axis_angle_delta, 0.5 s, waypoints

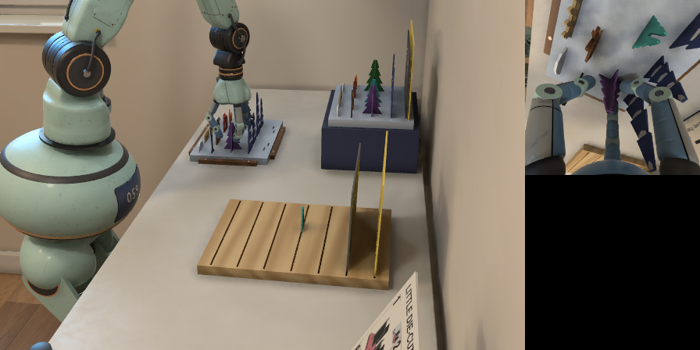R 258 245 59, 0 -2 -100, 100 1 0, 34, tips 0 -35 146, 17 10 146, -17 10 146. Base. Camera 629 -1349 712, -17 89 -43, 98 17 -3

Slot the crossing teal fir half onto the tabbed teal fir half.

position: 0.0 0.0 2.9; rotation: -0.80 0.60 0.03 0.4; gripper: 5.0; thumb: 0.0 0.2 0.0; index: 1.1 0.6 0.1; middle: -1.2 0.7 0.0
base: 0.0 0.0 0.0
